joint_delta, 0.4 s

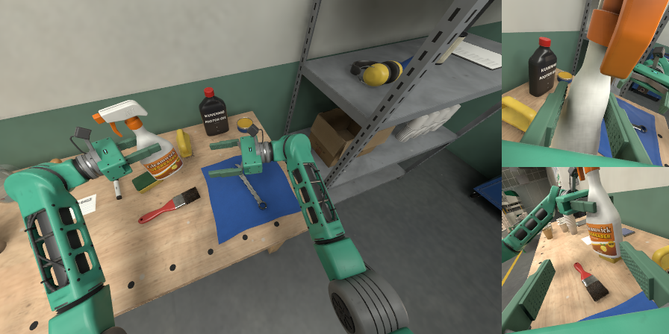R joints -3 10 54 39 114 -100 -46, 586 34 209, 9 99 -8, 100 -9 1, 92. L joints 17 18 34 62 106 -97 -33, 658 190 247, 51 -85 -14, -86 -51 0, 47. Torso joints 275. Base. Camera 270 -15 606, 55 -12 -82, -20 -98 0

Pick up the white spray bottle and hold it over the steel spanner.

R494501514479491507492500 L463535523412648323527491
